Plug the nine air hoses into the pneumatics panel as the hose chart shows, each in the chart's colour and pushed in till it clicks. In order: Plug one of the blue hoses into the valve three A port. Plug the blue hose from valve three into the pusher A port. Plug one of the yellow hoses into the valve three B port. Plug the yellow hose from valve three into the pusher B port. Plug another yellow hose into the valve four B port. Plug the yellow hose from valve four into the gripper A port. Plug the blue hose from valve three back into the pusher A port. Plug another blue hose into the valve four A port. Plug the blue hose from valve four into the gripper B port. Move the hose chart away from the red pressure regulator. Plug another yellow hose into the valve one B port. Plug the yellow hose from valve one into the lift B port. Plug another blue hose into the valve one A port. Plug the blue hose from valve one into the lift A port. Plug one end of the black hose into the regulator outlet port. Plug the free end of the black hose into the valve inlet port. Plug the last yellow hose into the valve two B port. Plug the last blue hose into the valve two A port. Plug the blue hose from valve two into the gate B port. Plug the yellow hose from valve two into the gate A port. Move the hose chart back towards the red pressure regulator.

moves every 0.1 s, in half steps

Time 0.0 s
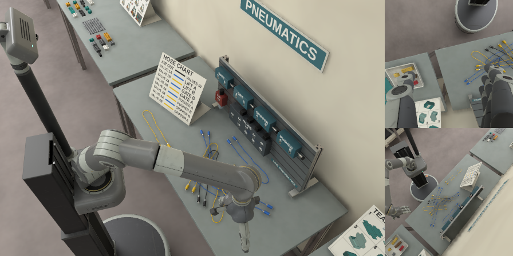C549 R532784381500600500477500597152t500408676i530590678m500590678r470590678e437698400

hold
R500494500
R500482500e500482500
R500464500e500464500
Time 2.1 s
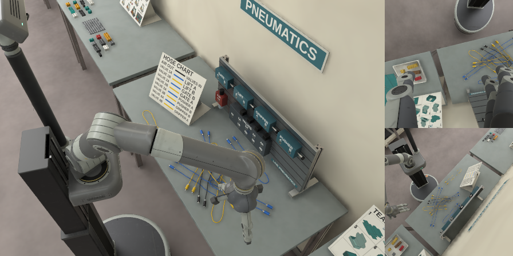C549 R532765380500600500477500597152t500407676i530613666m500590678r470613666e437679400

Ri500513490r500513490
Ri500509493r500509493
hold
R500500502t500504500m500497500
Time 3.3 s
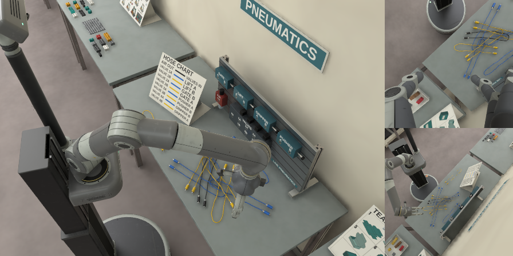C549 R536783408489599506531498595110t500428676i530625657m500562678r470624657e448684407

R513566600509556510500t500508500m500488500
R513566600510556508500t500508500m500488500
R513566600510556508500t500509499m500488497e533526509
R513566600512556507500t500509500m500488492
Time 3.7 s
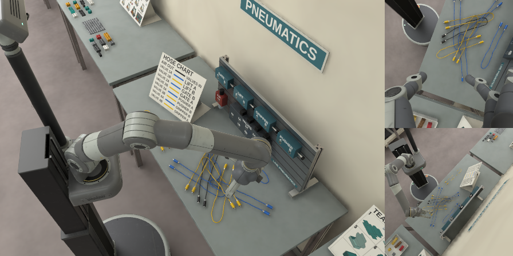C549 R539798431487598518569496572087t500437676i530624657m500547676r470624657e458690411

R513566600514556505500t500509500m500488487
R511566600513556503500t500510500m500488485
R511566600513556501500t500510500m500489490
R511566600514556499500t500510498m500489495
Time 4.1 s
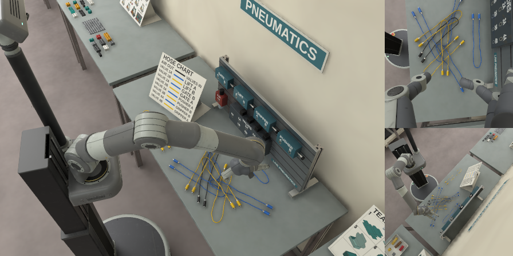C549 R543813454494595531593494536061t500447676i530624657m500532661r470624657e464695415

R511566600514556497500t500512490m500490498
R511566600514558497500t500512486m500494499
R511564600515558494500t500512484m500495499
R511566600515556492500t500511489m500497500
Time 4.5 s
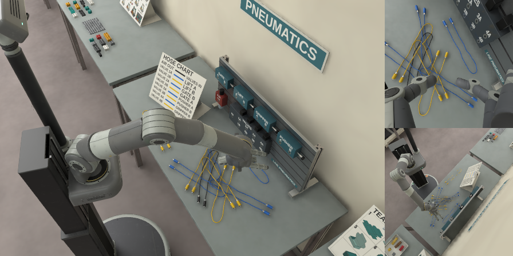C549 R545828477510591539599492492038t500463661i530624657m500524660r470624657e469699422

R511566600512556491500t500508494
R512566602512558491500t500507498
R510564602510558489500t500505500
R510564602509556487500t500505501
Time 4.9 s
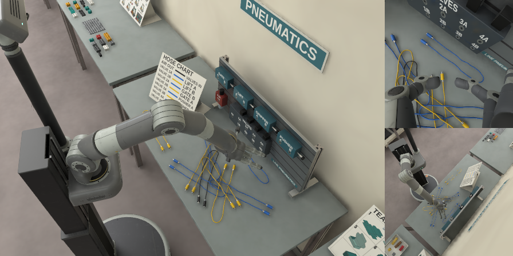C549 R548843499532587537586490450028t500471657i530624657m500522660r470624657e474705437

R509562599507554486500m500498499
R510562594505552488500t500501501m500499500
R508556586505548488500t500502499m500496498
R508548576503542487500t500507497i500496504m500488495r500496504
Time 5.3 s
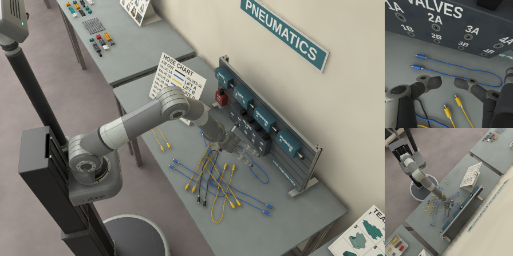C549 R551857519550583526560489421023t500473658i530624657m500520659r470624657e477715463

R507534556502530489500t500501500i500500499m500501500r500500499
R504518536500518492500t500501501i500501499m500504502r500501499
R504508516499510494500
R501504506500504498500
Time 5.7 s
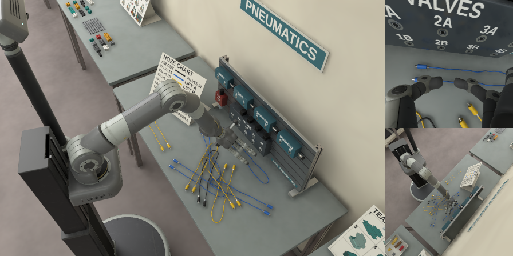C549 R552861526556580520549486414022t500475658i530625657m500521660r470625657e474721478

hold
hold
hold
R507508503
R515520505
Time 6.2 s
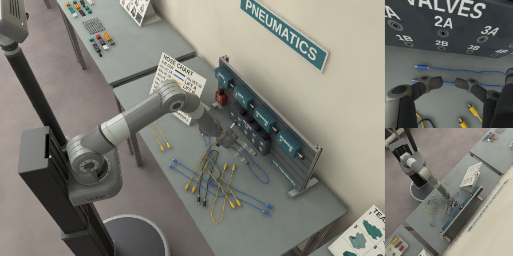C549 R552862526556580520549486414023t500475658i530625657m500522660r470625657e474722479

R522534507500502498500
R525542509
R518540508500500500500
R512532505
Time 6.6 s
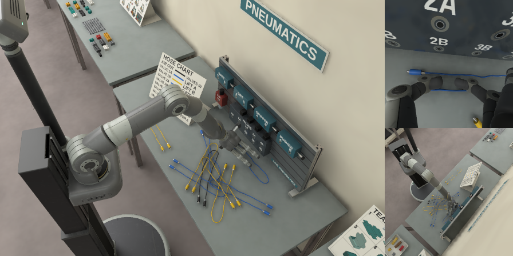C549 R557870528557580519549486414023t500475658i530625657m500522660r470625657e476731482

R506524501
R500520498
R490512494500508500500
R483504488500514500500
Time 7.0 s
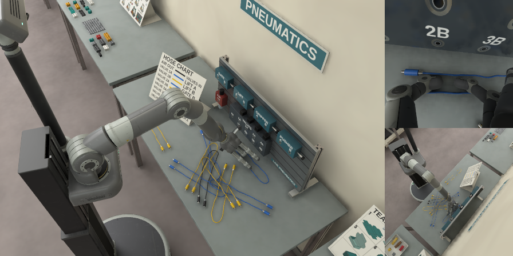C549 R557874528557580518547486413022t500476657i530625657m500522660r470625657e476735483

R471504480500520500500
R463504474500526500500
R461502472498528500500
R462502472498528499500
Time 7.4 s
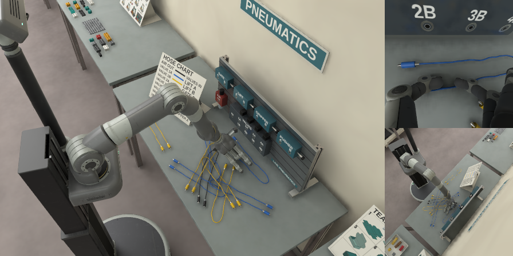C549 R550874523559580508530487406022t500476657i530625657m500522660r470625657e473732487

R463502474498530499500
R462504472498530500500
R462504472498528500500
R463500474498526500500
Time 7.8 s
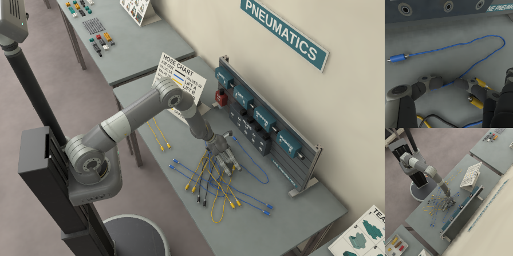C549 R543874517560580495509487401022t500476657i530625657m500522660r470625657e469730492

R470490476498524500500
R478474485498516500500t500500501
R489460496500496498500e491462490
R496456507499474496500e500456473
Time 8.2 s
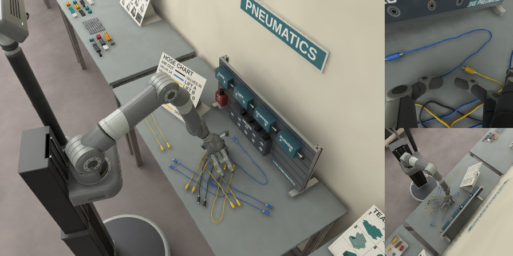C549 R538869514560579490501487401023t500476658i530625657m500522660r470625657e466724493

R496472507499462496500e521470450
R494488508501456496500t500500499e541486422
R494496510503454493500e550500408
R493496514504450493500e548506406
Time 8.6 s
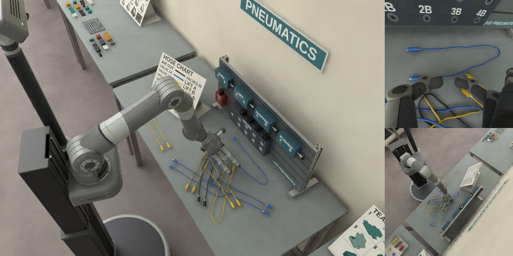C549 R537865516563577509531485406023t500476658i530625657m500522660r470625657e473720479

R492494516504446493500e541508406
R491494514507446494500e538514402
R493496512507446494500
R495496512507446496500
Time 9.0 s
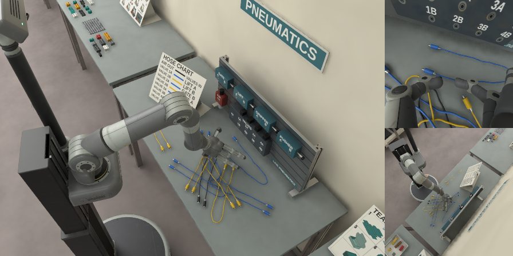C549 R535863520558573536565485426023t500476658i530625657m500522660r470625657e480722460

R495498514508446498500
R495498512508448498500e527546372
R496496507507458496500e520552378
R499494504508470498500
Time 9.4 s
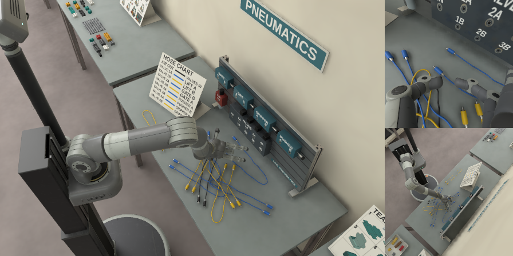C549 R533862523543570557587485453023t500476658i530625657m500522660r470625657e485729437

R499498504504480501500
R500500502502490500500
hold
hold
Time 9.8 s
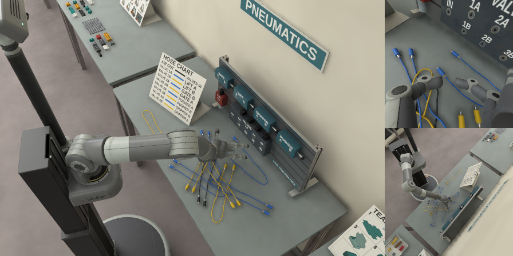C549 R533862524538569562591485461023t500476658i530625657m500522660r470625657e486733430

hold
R505506497500492502500
R509514496500482502500
R514520490499474502500
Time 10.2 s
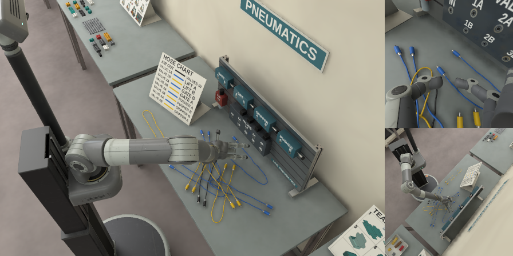C549 R534864524533569564593486467023t500476658i530625657m500522660r470625657e486738424

R520524487497470503500
R523526484499470502500
R521530485499472502500
R512532489500482500500
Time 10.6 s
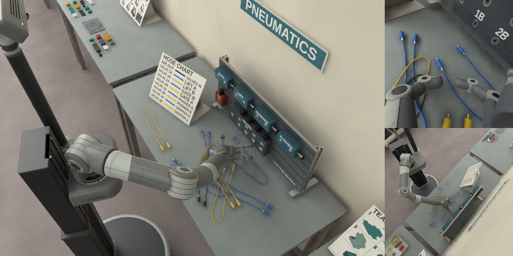C549 R538870521517571568599487489023t500476658i530625657m500522660r470625657e483762406

R502532500
R495522514
R493508522500500500500
R490506529t500500501
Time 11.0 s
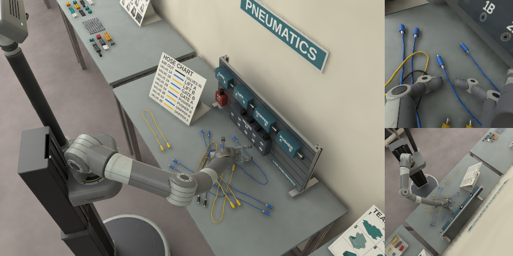C549 R537874523515571569599487492022t500476657i530625657m500522660r470625657e483769407

R487506534
R487504534t500499501
R489504531
R490504529
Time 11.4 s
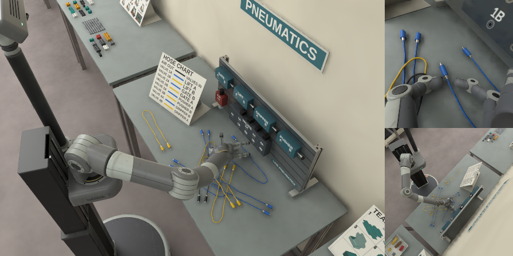C549 R535874529514571569599487493021t500477657i530625657m500522660r470625657e485767412

R491504525t500498502
R494504516
R496504509t500498502
hold
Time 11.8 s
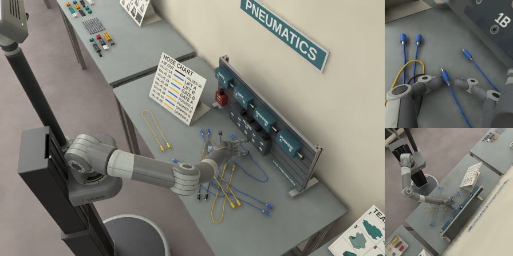C549 R534874532514571569599487493022t500476658i530625657m500522660r470625657e486766415

Rt500498501
hold
hold
Rt500497501
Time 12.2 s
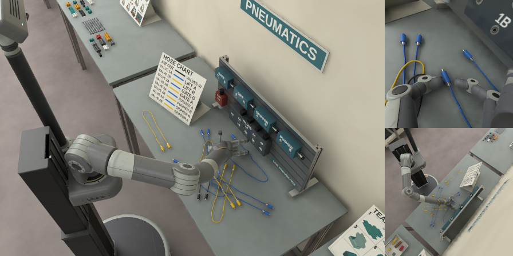C549 R534874532514571569599487493022t500476658i530625657m500522660r470625657e486766415

hold
hold
hold
hold
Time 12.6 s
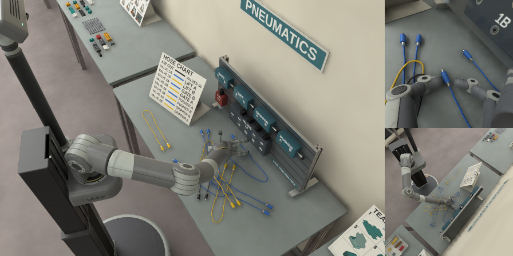C549 R534874532514571569599487492023t500476658i530625657m500522660r470625657e486766415

hold
hold
hold
hold
